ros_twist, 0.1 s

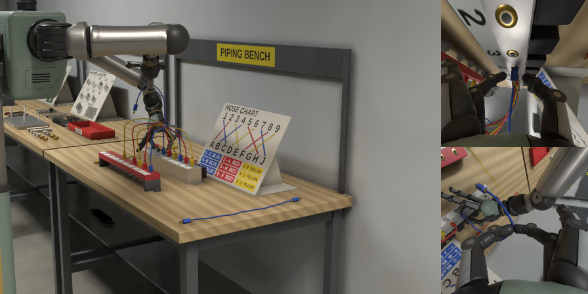R 554 144 346, 29 71 -64, 24 60 77, 0, tips 0 -11 129, 23 77 145, 0 5 131, -23 89 140. L 598 122 85, -12 -64 -76, 99 -13 -4, 27, tips 0 23 145, 23 -98 133, 0 -22 147, -23 -99 132. Base. Camera -489 -2064 608, 52 83 -21, 85 -53 0

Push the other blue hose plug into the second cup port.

right_twist: {linear: {x: 0.000, y: 0.000, z: 0.000}, angular: {x: 0.00, y: 0.00, z: 0.00}}
right_gripper: {position: 0.000}
right_thumb: {thumb_x: 0.000, thumb_y: 0.000, thumb_z: 0.000}
right_index: {index_x: 0.000, index_y: 0.000, index_z: 0.000}
right_middle: {middle_x: 0.000, middle_y: 0.000, middle_z: 0.000}
right_ring: {ring_x: 0.000, ring_y: 0.000, ring_z: 0.000}
left_twist: {linear: {x: -0.024, y: 0.103, z: 0.095}, angular: {x: 0.02, y: 0.04, z: 0.16}}
left_gripper: {position: 0.027}
left_thumb: {thumb_x: 0.000, thumb_y: 0.000, thumb_z: 0.000}
left_index: {index_x: 0.000, index_y: 0.000, index_z: 0.000}
left_middle: {middle_x: 0.000, middle_y: 0.000, middle_z: 0.000}
left_ring: {ring_x: 0.000, ring_y: 0.000, ring_z: 0.000}
cmd_vel: {linear: {x: 0.000, y: 0.000}, angular: {z: 0.00}}
